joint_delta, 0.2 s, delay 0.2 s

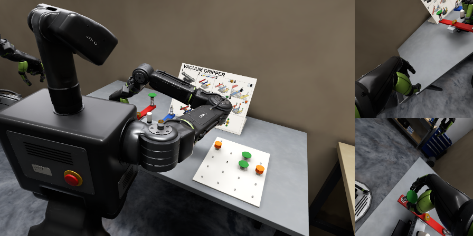R joints 83 25 -72 116 87 -69 5, 350 55 166, 0 0 -100, 8 100 0, 36, tips 15 20 124, 24 71 125, 6 72 125, -10 41 61, -22 40 55. L joints 45 120 -32 117 123 -59 -12, 332 422 265, 0 0 -100, -94 34 0, 20, tips 15 -22 124, 15 -71 125, 7 -44 74, -10 -40 66, -21 -39 60. Torso joints 410. Base. Camera -359 -344 660, 83 18 -53, 25 -97 6

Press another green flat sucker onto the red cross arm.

R492500494501490505500483t501515498i499493499m500492498r500502495l500501497 L499500500499500500500499t499500500i500500500m500500500r500500500l500500500 B500500500
